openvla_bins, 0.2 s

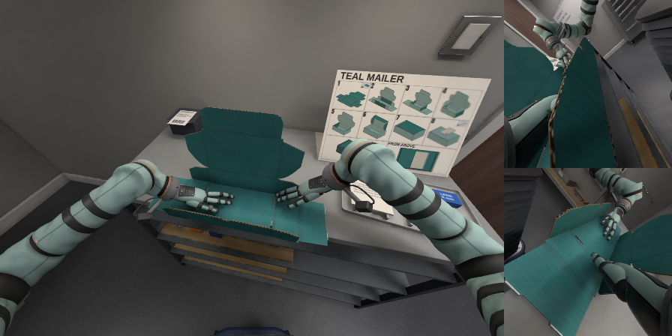R 160 105 484, 15 67 73, -96 -7 27, 24, tips 47 87 62, 22 121 81, 2 127 88. L -145 129 512, 12 67 73, -98 22 -3, 28, tips 46 -88 62, 23 -124 77, 4 -132 78. Base. Head 0 31. Camera 1269, 0 -70 -71

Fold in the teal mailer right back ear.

140 128 125 137 122 120 78 128 128 128 128 128 128 129 129 127 128 129 129 128 128 128 42 128 128 128 128 128 128 128 129 129 128 128 128 128 128
